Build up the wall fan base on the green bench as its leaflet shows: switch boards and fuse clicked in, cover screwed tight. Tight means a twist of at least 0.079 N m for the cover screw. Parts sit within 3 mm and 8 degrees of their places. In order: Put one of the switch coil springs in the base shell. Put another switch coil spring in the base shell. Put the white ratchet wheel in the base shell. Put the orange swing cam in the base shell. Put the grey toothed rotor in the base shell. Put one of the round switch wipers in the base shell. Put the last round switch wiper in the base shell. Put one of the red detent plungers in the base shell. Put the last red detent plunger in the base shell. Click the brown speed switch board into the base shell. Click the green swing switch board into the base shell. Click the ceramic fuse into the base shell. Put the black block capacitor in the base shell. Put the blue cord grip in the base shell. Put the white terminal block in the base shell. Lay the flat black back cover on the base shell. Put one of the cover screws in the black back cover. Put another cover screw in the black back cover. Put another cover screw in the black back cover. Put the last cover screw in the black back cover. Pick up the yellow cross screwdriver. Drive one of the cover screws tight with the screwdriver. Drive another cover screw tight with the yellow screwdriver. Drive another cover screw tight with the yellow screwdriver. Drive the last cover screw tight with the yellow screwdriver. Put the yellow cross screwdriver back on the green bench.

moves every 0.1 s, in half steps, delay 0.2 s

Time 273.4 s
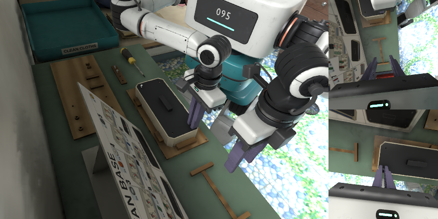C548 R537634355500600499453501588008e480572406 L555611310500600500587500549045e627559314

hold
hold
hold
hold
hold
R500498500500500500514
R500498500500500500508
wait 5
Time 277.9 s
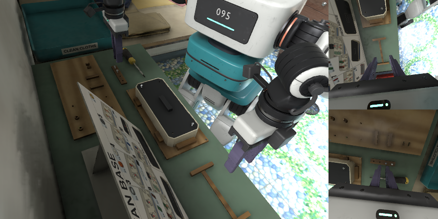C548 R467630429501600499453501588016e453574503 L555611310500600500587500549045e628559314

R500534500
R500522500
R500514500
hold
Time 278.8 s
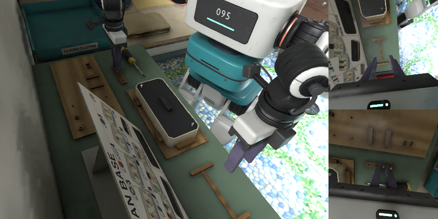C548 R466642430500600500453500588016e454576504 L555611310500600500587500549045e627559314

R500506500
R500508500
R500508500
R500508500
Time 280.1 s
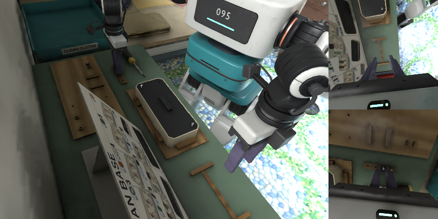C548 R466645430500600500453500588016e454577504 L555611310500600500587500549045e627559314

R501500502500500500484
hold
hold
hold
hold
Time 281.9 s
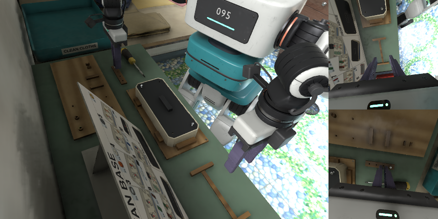C548 R466638430500600499453500588008e454575505 L555611310500600500587500549045e627559314

R521456463
R536480440
R547496428e468496403
R551500423e478494398
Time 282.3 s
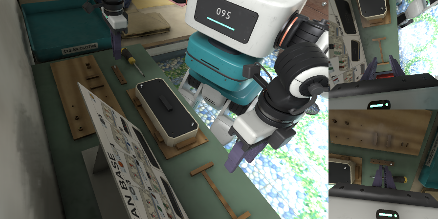C548 R468626426500600499453500588008e451573499 L555611310500600500587500549045e627559314

R553500419e484496394
R553500419e493498393
R555500418e502498391
R556502417e510496393 Le498500501
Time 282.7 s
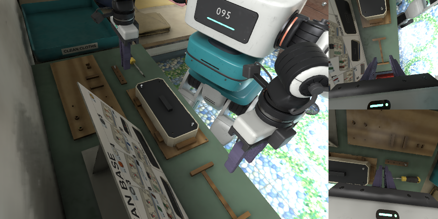C548 R479625409500600500453499588008e446572476 L555611310500600500587500549045e627559314

R558502415
R558500415
R558500415
R555502415
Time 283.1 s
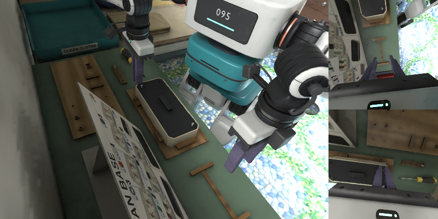C548 R491626391500600501453499588008e448571451 L555611310500600500587500549045e627559314

R552502417
R550500421
R546498426
R543498428
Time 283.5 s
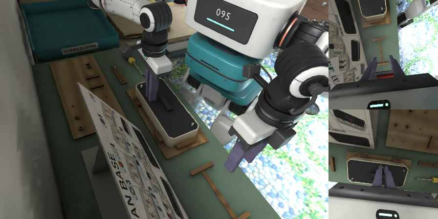C548 R504626372500600501453499588008e457570430 L555611310500600500587500549045e627559314

R541500432
R538502436
R534504444
R529506455
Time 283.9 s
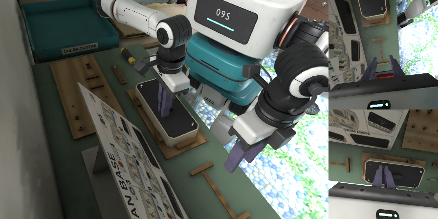C548 R514626357500600501453499588008e468569416 L555611310500600500587500549045e627559314

R518514470
R507522483
R503522493
R502514499
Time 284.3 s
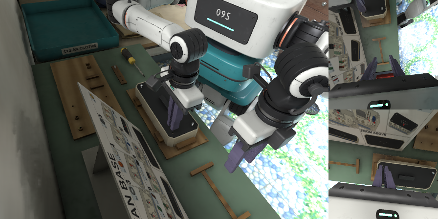C548 R520627347500600500453500588008e477569408 L555611310500600500587500549045e628559314

R502506499
hold
hold
hold
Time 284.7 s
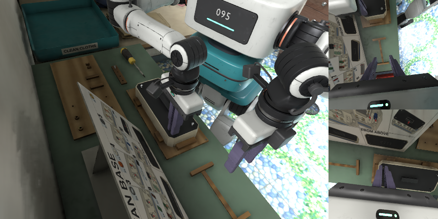C548 R521631346500600500453500588008e477571408 L555611310500600500587500549045e628559314

R500500503
R501502504
R501502504
hold
R501502502
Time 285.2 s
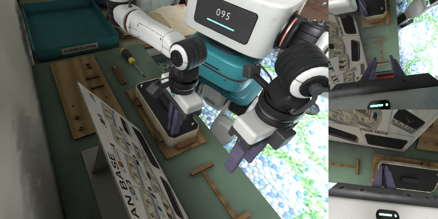C548 R521631346500600500453500588008e477571408 L555611310500600500587500549045e628559314

hold
R500500500
hold
hold
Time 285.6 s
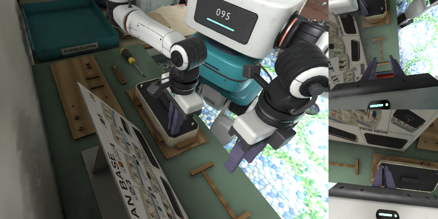C548 R521631346500600500453500588008e477571408 L555611310500600500587500549045e628559314

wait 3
R500502500
hold
R500504500
hold
R501504502
hold
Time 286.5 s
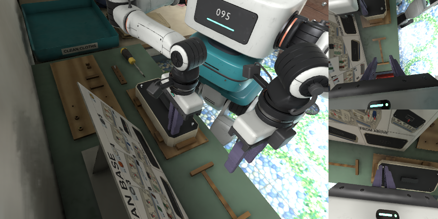C548 R521632346500600500453500588008e477571408 L555611310500600500587500549045e628559314

R498504501
R497504500
R499504498
hold
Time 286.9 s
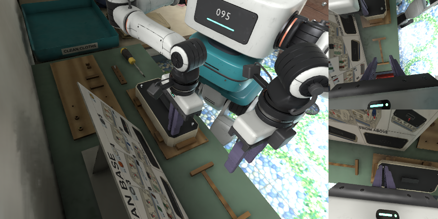C548 R521632347500600500453500588008e476572408 L555611310500600500587500549045e628559314

R500504500
R500504500
R500504500
R500506500
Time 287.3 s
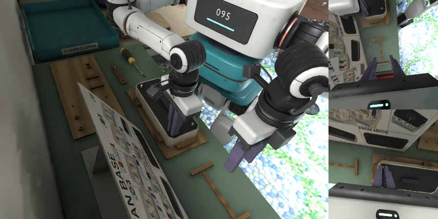C548 R521633346500600500453500588008e477572408 L555611310500600500587500549045e628559314

R500506500
hold
R500500500
hold
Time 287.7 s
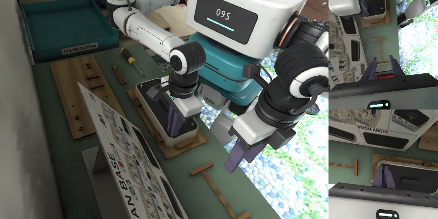C548 R521634346500600500453500588008e477573408 L555611310500600500587500549045e628559314

hold
hold
hold
hold
R500498500500500500515
R500498500500500500508
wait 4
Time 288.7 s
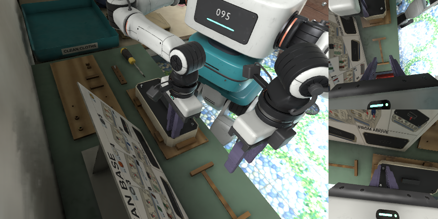C548 R521634346500600500453500588023e477573408 L555611310500600500587500549045e628559314

hold
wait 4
R500494500
R501488502
R498480504
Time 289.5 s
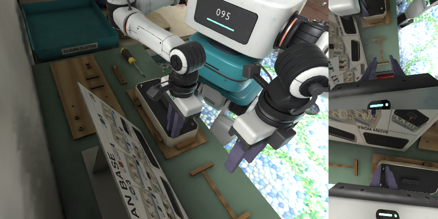C548 R521634346500600500453500588016e477573408 L555611310500600500587500549045e628559314

R492474510
R484478526
R475486542
R468494552
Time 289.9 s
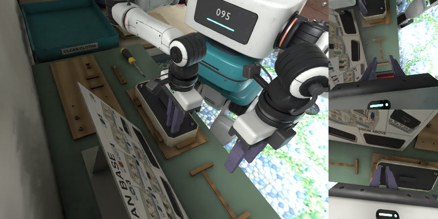C548 R520629348500600499453500588016e476570409 L555611310500600500587500549045e628559314

R461498556
R456500563
R452500568
R450500572
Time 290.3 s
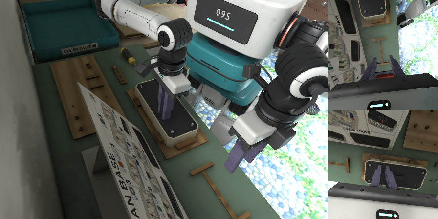C548 R512628360500600499453501588016e466570418 L555611310500600500587500549045e628559314

R449500577
R448498583
R446498587
R444498588
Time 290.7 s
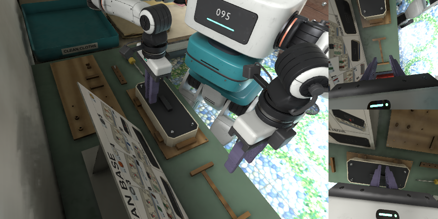C548 R501628376500600499453501588016e455571433 L555611310500600500587500549045e628559314

R444498588
R444500588
R446502587
R446504587
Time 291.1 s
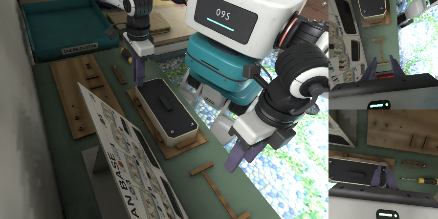C548 R489627396500600499453501588016e447573455 L555611310500600500587500549045e628559314

R444504588504500499500
R447502584
R448502578
R450500574
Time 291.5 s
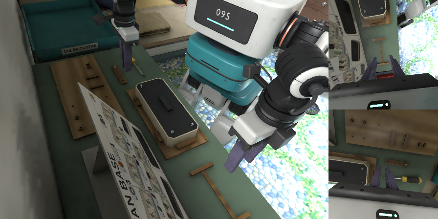C548 R476628415500600500453500588016e446574481 L555611310500600500587500549045e628559314

R453500569
R459510560
R467524550
R479538532
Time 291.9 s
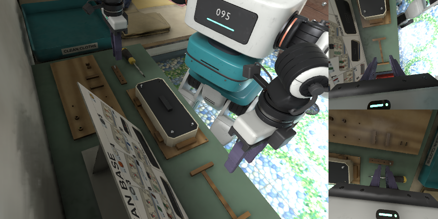C548 R466628431500600500453500588016e453573503 L555611310500600500587500549045e628559314

R491548511
R497546502
R498536501
R500524500
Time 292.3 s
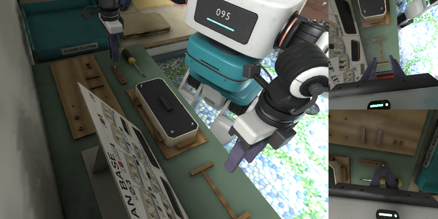C548 R462637437501600501452500588016e457574511 L555611310500600500587500549045e628559314

R500514497
R499508498
hold
hold
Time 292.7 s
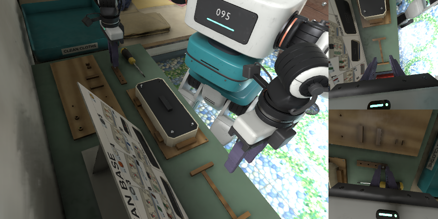C548 R462642437500600501453499588016e458575511 L555611310500600500587500549045e628559314

hold
R502500499
R503502500
R503504500
R502506499
R502506499
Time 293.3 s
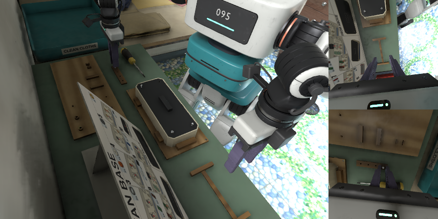C548 R462642437500600501453500588016e458575511 L555611310500600500587500549045e628559314

R500508500
R498508501
R498506501
R500506500
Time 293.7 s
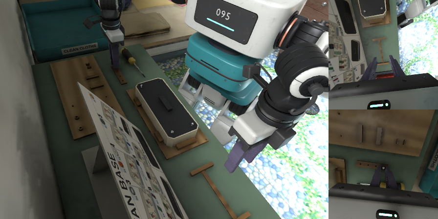C548 R462644436500600501453500588016e457575511 L555611310500600500587500549045e628559314

R500506500
R500504500
hold
hold
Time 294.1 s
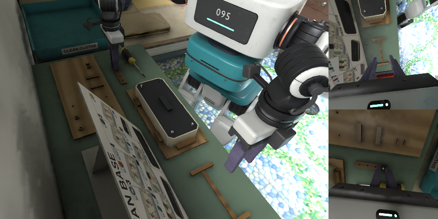C548 R462645437500600501453499588016e458575511 L555611310500600500587500549045e628559314

R500500500500500500503
hold
R502500499500500500484
hold
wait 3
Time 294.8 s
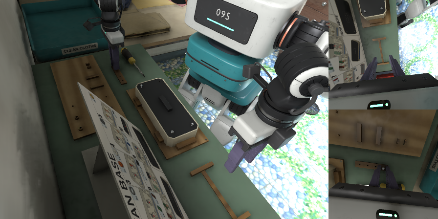C548 R462645436500600501453499588013e457575511 L555611310500600500587500549045e628559314

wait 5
R499490498
R499478498
R500464500
R501452502
